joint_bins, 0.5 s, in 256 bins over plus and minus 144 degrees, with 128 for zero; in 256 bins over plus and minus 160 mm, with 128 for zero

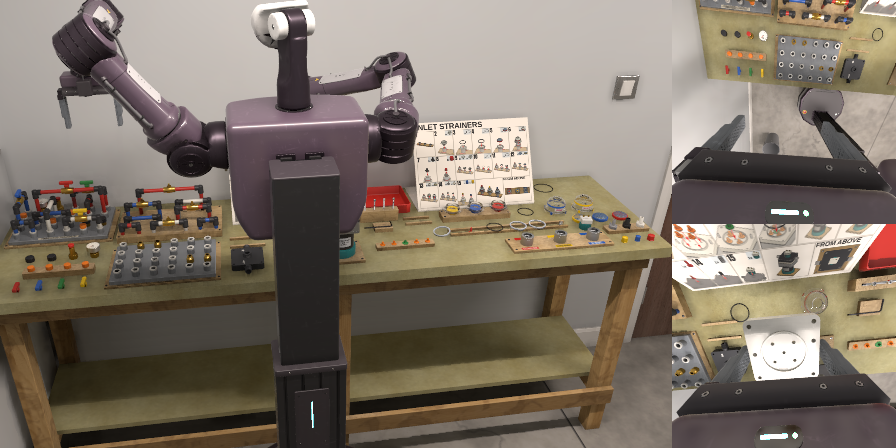R joints 104 17 -116 82 -70 16 -24, 536 -78 202, 0 0 -100, -2 -100 0, 95. L joints 17 146 -11 107 -84 55 96, 314 468 496, 0 0 -100, 0 -100 0, 110. Torso joints 860. Base. Camera -1293 133 1064, 86 -14 -49, -16 -99 0

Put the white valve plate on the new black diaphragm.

131 143 129 155 128 121 138 199 128 128 128 128 128 128 128 255 127 128 128 128
